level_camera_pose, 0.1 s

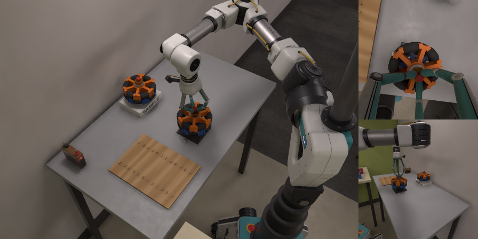R 58 990 908, 12 98 16, 72 -20 66, 12, tips 0 -9 198, 11 6 199, -12 9 199. Base. Camera 1931, 0 76 65, 100 0 0
R514748477512598516572480566012t500500500i500500500m500500500 B500500500

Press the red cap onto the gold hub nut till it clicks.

R514748477512598516572480566000t500512496i477489490m523486489
